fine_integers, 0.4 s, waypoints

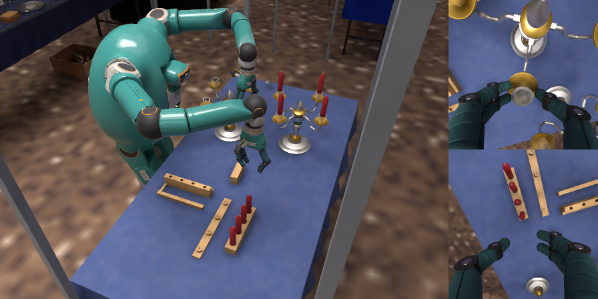R 498 -412 1011, 0 0 -100, -87 49 0, 43, tips 0 -31 145, 12 30 147, -12 30 146. L 437 -27 985, -1 0 -100, 64 77 -1, 37, tips 0 27 145, 12 -27 147, -12 -26 147. Base. Camera 550 -1329 1883, -12 74 -66, 99 14 -2
49751,-41172,101073,-15811,27118,-25,4334,0,-3053,14550,1151,3000,14660,-1151,2984,14628,43736,-2680,98500,-10738,-29485,100,3689,0,2749,14505,1151,-2671,14652,-1152,-2628,14665,0,0,0

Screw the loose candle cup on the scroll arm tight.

49752,-41176,101103,-15808,27115,-30,4415,0,-3016,14532,1151,3074,14674,-1151,2993,14622,43699,-2707,98511,-4973,-30968,126,2812,0,2349,14505,1152,-2171,14651,-1152,-2128,14665,-5,-15,2
